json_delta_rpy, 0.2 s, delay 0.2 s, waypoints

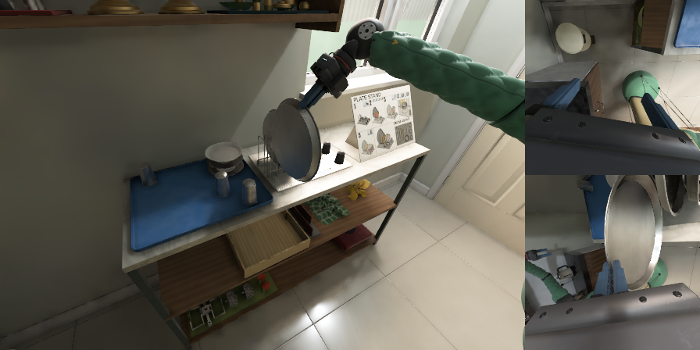R 685 -252 360, -5 68 -73, 28 -69 -66, 5. L 444 528 310, 0 0 -100, 0 -100 0, 110. Base. Camera 143 -17 569, 77 -17 -62, -21 -98 0

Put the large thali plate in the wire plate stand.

{"right": {"position": {"x": 18.5, "y": 5.2, "z": -4.0}, "rotation": {"roll": -1.3, "pitch": -0.4, "yaw": 0.5}, "grip": 0.00}, "left": {"position": {"x": -0.2, "y": 0.2, "z": -0.1}, "rotation": {"roll": 0.0, "pitch": -0.1, "yaw": 0.0}}, "base": {"forward": -0.1, "left": 0.2, "turn_left": 0.0}}
